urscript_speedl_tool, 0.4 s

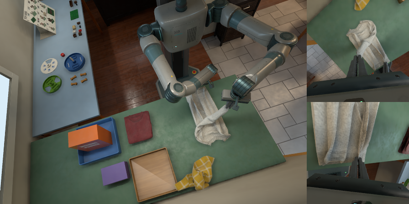R 99 1218 573, -47 87 -14, -83 -49 -26, 4. L 287 982 351, -1 100 0, -98 -1 20, 4. Base. Camera 1244, -15 91 38, 99 16 0

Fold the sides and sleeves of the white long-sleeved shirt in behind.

speedl(in_tool([-0.001, -0.002, 0.000, -0.01, 0.00, 0.00]), a=5) # right
rq_move(243) # right
speedl(in_tool([-0.002, -0.003, 0.003, 0.00, 0.00, 0.00]), a=5) # left
rq_move(243) # left
set_base([0.000, 0.000, 0.000])
